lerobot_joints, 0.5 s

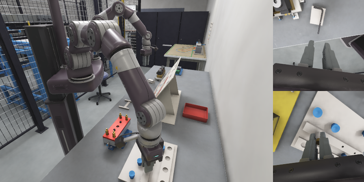R joints 57 46 30 61 0 43 -70, 328 -598 905, 0 0 -100, -23 97 0, 11. L joints 6 29 18 91 0 43 123, 486 232 1012, 0 0 -100, -78 -63 0, 24. Torso joints 763. Base. Camera 247 -892 1353, 13 88 -47, 99 -14 0
{"right_j1.pos": 56.9, "right_j2.pos": 45.6, "right_j3.pos": 30.0, "right_j4.pos": 61.2, "right_j5.pos": 0.0, "right_j6.pos": 43.0, "right_j7.pos": -70.0, "right_grip.pos": 12, "left_j1.pos": 5.9, "left_j2.pos": 28.8, "left_j3.pos": 17.5, "left_j4.pos": 90.5, "left_j5.pos": -0.1, "left_j6.pos": 42.9, "left_j7.pos": 123.1, "left_grip.pos": 25, "t1.pos": 762.8, "forward.pos": 0.0, "left.pos": 0.0, "turn_left.pos": 0.0}

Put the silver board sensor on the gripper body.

{"right_j1.pos": 56.9, "right_j2.pos": 42.2, "right_j3.pos": 29.3, "right_j4.pos": 62.9, "right_j5.pos": 0.0, "right_j6.pos": 45.5, "right_j7.pos": -70.0, "right_grip.pos": 8, "left_j1.pos": 6.0, "left_j2.pos": 28.8, "left_j3.pos": 17.6, "left_j4.pos": 90.6, "left_j5.pos": -0.1, "left_j6.pos": 42.8, "left_j7.pos": 123.0, "left_grip.pos": 25, "t1.pos": 762.9, "forward.pos": 0.0, "left.pos": 0.1, "turn_left.pos": 0.0}
